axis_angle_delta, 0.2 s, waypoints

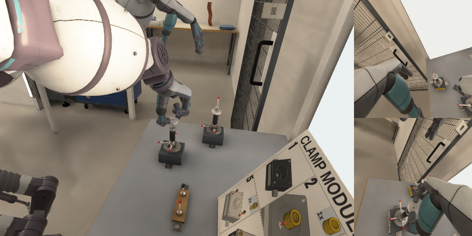R 716 -159 149, -2 0 -100, 87 50 -1, 15, tips 25 33 133, 26 82 135, 8 55 81. L 774 14 334, 0 0 -100, -100 0 0, 119, tips 21 14 152, 30 -130 154, 6 -130 154. Base. Camera 582 -694 496, 22 83 -52, 97 -24 3

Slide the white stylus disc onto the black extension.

right position: -0.1 0.1 -0.5; rotation: -0.30 0.95 0.02 0.3; gripper: 1.2; thumb: 0.0 0.0 -0.1; index: 0.0 -0.3 -0.1; middle: 0.0 0.0 0.0
left position: 0.0 0.0 0.0
base: 0.0 0.0 0.0
